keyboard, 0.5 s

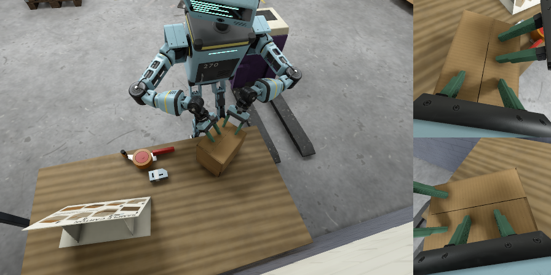R 100 911 586, 53 76 -37, -57 0 -82, 50. L 180 911 637, -36 80 -49, -81 0 59, 72. Base. Camera 1115, 5 84 53, 100 -5 0

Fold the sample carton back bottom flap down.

R> a34 r34 s2 L> x1
